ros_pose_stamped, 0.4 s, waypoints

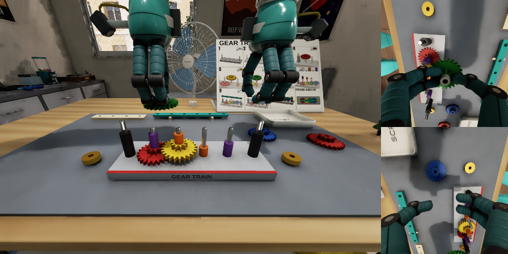R 453 -133 105, 0 0 -100, -100 0 0, 39, tips 0 -29 129, 12 27 131, -12 28 131. L 426 56 107, 0 0 -100, 100 0 0, 20, tips 0 22 129, 12 -13 131, -12 -15 130. Base. Head 0 26. Camera 191 0 169, 90 0 -44, 0 -100 0
right_pose: {position: {x: 0.4526, y: -0.1332, z: 0.1053}, orientation: {x: -0.706, y: 0.708, z: 0.000, w: 0.001}}
right_gripper: {position: 0.0395}
right_thumb: {thumb_x: 0.0000, thumb_y: -0.0291, thumb_z: 0.1294}
right_index: {index_x: 0.0115, index_y: 0.0273, index_z: 0.1310}
right_middle: {middle_x: -0.0115, middle_y: 0.0277, middle_z: 0.1309}
left_pose: {position: {x: 0.4258, y: 0.0565, z: 0.1070}, orientation: {x: 0.707, y: 0.707, z: -0.001, w: 0.001}}
left_gripper: {position: 0.0197}
left_thumb: {thumb_x: 0.0000, thumb_y: 0.0225, thumb_z: 0.1293}
left_index: {index_x: 0.0115, index_y: -0.0134, index_z: 0.1308}
left_middle: {middle_x: -0.0115, middle_y: -0.0152, middle_z: 0.1302}
base: {forward: 0.0000, left: 0.0000, turn_left: 0.000}
head: {pan: 0.001, tilt: 0.451}

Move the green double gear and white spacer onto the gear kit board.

right_pose: {position: {x: 0.3981, y: -0.0202, z: 0.1100}, orientation: {x: -0.706, y: 0.708, z: 0.001, w: -0.001}}
right_gripper: {position: 0.0399}
right_thumb: {thumb_x: 0.0000, thumb_y: -0.0293, thumb_z: 0.1294}
right_index: {index_x: 0.0115, index_y: 0.0275, index_z: 0.1310}
right_middle: {middle_x: -0.0115, middle_y: 0.0279, middle_z: 0.1309}
left_pose: {position: {x: 0.4792, y: 0.1477, z: 0.0638}, orientation: {x: 0.707, y: 0.707, z: 0.001, w: 0.000}}
left_gripper: {position: 0.0045}
left_thumb: {thumb_x: 0.0000, thumb_y: 0.0196, thumb_z: 0.1280}
left_index: {index_x: 0.0115, index_y: -0.0100, index_z: 0.1292}
left_middle: {middle_x: -0.0115, middle_y: -0.0141, middle_z: 0.1291}
head: {pan: 0.003, tilt: 0.450}
